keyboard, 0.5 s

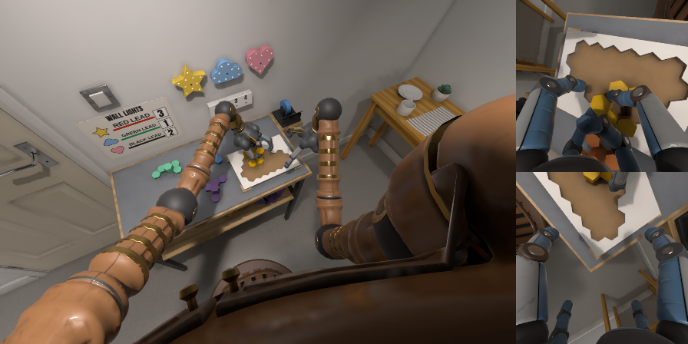R 212 787 552, -5 99 12, 80 -3 60, 195, tips 0 -110 179, 109 0 179, 0 109 179, -109 0 179. L 6 853 607, 46 89 -2, -8 2 -100, 32, tips 0 25 178, 52 0 179, 0 -26 180, 26 0 113. Base. Camera 916, 0 87 50, 100 0 0

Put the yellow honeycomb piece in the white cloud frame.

L> f9 w1 x15
